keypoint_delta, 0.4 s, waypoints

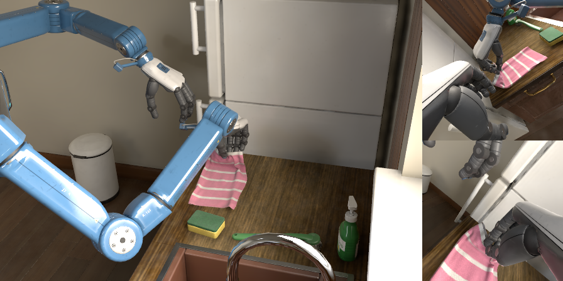R 4 926 1457, 3 98 17, 17 -18 97, 0, tips 20 60 176, 30 73 178, 5 73 178, -18 70 173, -39 73 155. L -178 831 1552, -1 100 0, -95 0 31, 80, tips 21 -16 176, 29 -117 178, 6 -117 178, -17 -118 173, -39 -120 155. Camera 1001, -2 52 86, 100 4 0

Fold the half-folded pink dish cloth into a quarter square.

R500500500500501499500501499t502511496i499494498m500498500r500500500l500500500 L500500500496500501504500498t499500500i500500500m500500500r500501500
